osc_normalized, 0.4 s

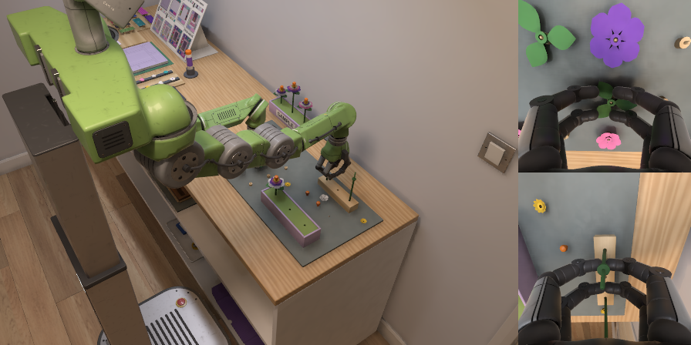R 684 -111 84, 0 0 -100, 100 -2 0, 1, tips 19 -9 130, 18 8 130, -18 6 130, -18 -7 130. L 546 151 14, 0 0 -100, -2 -100 0, 16, tips 18 17 130, 18 -15 130, -18 -16 131, -18 15 130. Base. Camera -178 -898 1180, 42 59 -69, 82 -57 0

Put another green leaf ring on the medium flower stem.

[0.001, 0.002, 0.042, 0.000, 0.000, 0.000, 1.00, 0.000, 0.000, 0.000, 0.000, 0.000, 0.000, 0.000, -0.007, -0.001, 0.000, 0.000, 0.000, 0.000, 0.000, 0.000, 0.000, 0.000, 0.000, 0.80, 0.000, 0.000, 0.000, 0.000, 0.000, 0.000, 0.000, 0.000, 0.000, 0.000, 0.000, 0.000, 0.000, 0.000, 0.000]
